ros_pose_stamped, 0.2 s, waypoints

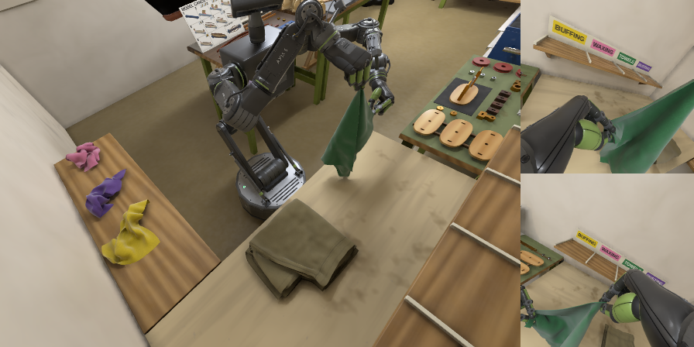R 533 -72 456, 25 18 -95, 97 3 26, 0, tips 13 41 125, 21 50 125, 6 45 63, -10 43 56, -22 42 51. L 528 75 262, 3 -88 -47, -100 -4 0, 0, tips 9 -42 124, 21 -48 125, 6 -45 63, -10 -42 56, -22 -42 51. Base. Camera 814 -642 864, -50 35 -79, 67 74 -10
right_pose: {position: {x: 0.5332, y: -0.0724, z: 0.4563}, orientation: {x: 0.678, y: 0.718, z: 0.152, w: 0.029}}
right_gripper: {position: 0.0000}
right_thumb: {thumb_x: 0.0132, thumb_y: 0.0415, thumb_z: 0.1245}
right_index: {index_x: 0.0212, index_y: 0.0500, index_z: 0.1255}
right_middle: {middle_x: 0.0061, middle_y: 0.0447, middle_z: 0.0631}
right_ring: {ring_x: -0.0097, ring_y: 0.0432, ring_z: 0.0557}
right_little: {little_x: -0.0218, little_y: 0.0422, little_z: 0.0509}
left_pose: {position: {x: 0.5282, y: 0.0750, z: 0.2617}, orientation: {x: 0.618, y: -0.595, z: 0.370, w: 0.357}}
left_gripper: {position: 0.0000}
left_thumb: {thumb_x: 0.0090, thumb_y: -0.0416, thumb_z: 0.1239}
left_index: {index_x: 0.0209, index_y: -0.0476, index_z: 0.1247}
left_middle: {middle_x: 0.0064, middle_y: -0.0448, middle_z: 0.0629}
left_ring: {ring_x: -0.0101, ring_y: -0.0425, ring_z: 0.0560}
left_little: {little_x: -0.0216, little_y: -0.0417, little_z: 0.0512}
base: {forward: 0.0000, left: 0.0000, turn_left: 0.000}

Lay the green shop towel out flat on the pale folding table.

right_pose: {position: {x: 0.5335, y: -0.0716, z: 0.4565}, orientation: {x: 0.678, y: 0.718, z: 0.152, w: 0.029}}
right_thumb: {thumb_x: 0.0162, thumb_y: 0.0537, thumb_z: 0.1205}
right_index: {index_x: 0.0196, index_y: 0.0365, index_z: 0.1196}
right_middle: {middle_x: 0.0061, middle_y: 0.0448, middle_z: 0.0631}
right_ring: {ring_x: -0.0098, ring_y: 0.0434, ring_z: 0.0555}
right_little: {little_x: -0.0215, little_y: 0.0422, little_z: 0.0509}
left_pose: {position: {x: 0.5279, y: 0.0774, z: 0.2616}, orientation: {x: 0.618, y: -0.595, z: 0.371, w: 0.357}}
left_gripper: {position: 0.0006}
left_thumb: {thumb_x: 0.0161, thumb_y: -0.0531, thumb_z: 0.1196}
left_index: {index_x: 0.0194, index_y: -0.0351, index_z: 0.1189}
left_middle: {middle_x: 0.0064, middle_y: -0.0446, middle_z: 0.0636}
left_ring: {ring_x: -0.0106, ring_y: -0.0422, ring_z: 0.0562}
left_little: {little_x: -0.0209, little_y: -0.0409, little_z: 0.0518}
base: {forward: 0.0000, left: 0.0002, turn_left: 0.001}
